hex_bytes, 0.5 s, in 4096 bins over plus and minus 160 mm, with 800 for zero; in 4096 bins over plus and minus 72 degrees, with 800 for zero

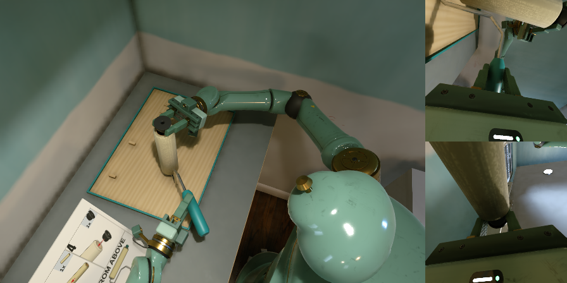R -101 628 440, -60 -33 -73, 77 1 -64, 35. L -29 761 285, 46 0 89, 0 -100 0, 31. Base. Camera 911, 4 84 53, 100 -5 0

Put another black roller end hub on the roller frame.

7E87FC80E8008008006AB800800800800800800CE9800800800
